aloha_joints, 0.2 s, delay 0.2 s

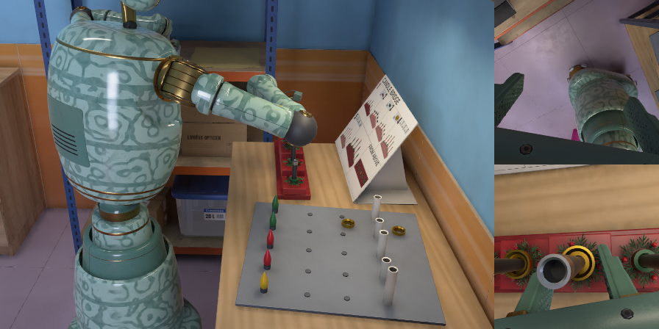R joints 67 52 -70 124 85 -127 -34, 486 -280 111, 40 -30 -87, -61 -79 0, 45. L joints 105 64 -94 129 126 -108 99, 399 262 183, 0 0 -100, 0 -100 0, 110. Torso joints 268. Base. Camera -768 -1257 849, 65 60 -47, 69 -72 1
[1.830, 1.116, -1.638, 2.245, 2.199, -1.883, 1.730, 1.00, 1.171, 0.915, -1.225, 2.168, 1.482, -2.215, -0.595, 0.41, 0.268, 0.000, 0.000, 0.000]

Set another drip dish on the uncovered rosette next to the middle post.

[1.830, 1.116, -1.638, 2.245, 2.199, -1.883, 1.730, 1.00, 1.254, 0.912, -1.257, 2.253, 1.642, -2.345, -0.437, 0.41, 0.268, 0.000, 0.000, 0.000]
